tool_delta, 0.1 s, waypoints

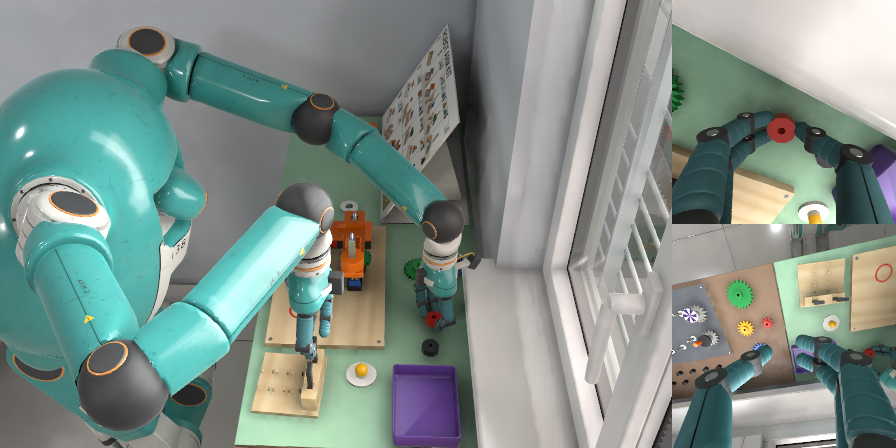R -55 851 755, 0 100 0, 19 0 98, 25, tips 0 -21 145, 12 21 146, -12 21 146. L 157 1093 1016, 0 100 0, 35 0 -94, 22, tips 0 19 144, 12 -20 146, -12 -20 146. Base. Camera 1114, -2 65 76, 100 3 0

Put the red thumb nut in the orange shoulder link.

R501500501501500500501t500500500i500500500m500500500 L500500500500500499485t500474487i500522491m500523491 B500500500
